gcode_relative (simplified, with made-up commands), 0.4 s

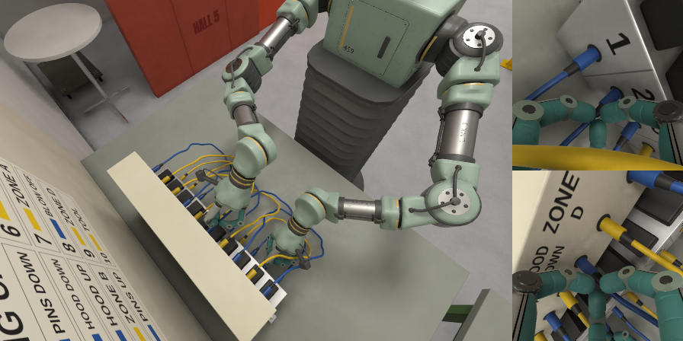R 716 28 195, 65 0 -76, -76 0 -65, 7, tips 0 -12 131, 10 6 132, -10 5 132. L 667 184 56, 64 0 -77, 77 0 64, 8, tips 0 12 131, 10 -5 132, -11 -6 132. Base. Camera 761 253 839, -31 -36 -88, -71 70 -3

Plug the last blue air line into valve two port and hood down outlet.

T1 G91 G1 X-49.8 Y-20.6 Z23.9 A0.0 B0.0 C0.0 S21.3
T1 M100 (thumb) 0.0 -3.3 0.5
T1 M100 (index) 2.8 1.4 -0.1
T1 M100 (middle) -2.7 1.1 -0.1
T2 G91 G1 X-45.2 Y-16.1 Z29.7 A0.1 B-9.2 C0.0 S21.8
T2 M100 (thumb) 0.0 3.2 0.1
T2 M100 (index) 2.8 -1.4 0.3
T2 M100 (middle) -2.2 -0.8 0.2
M100 (base) -0.3 0.0 0.0
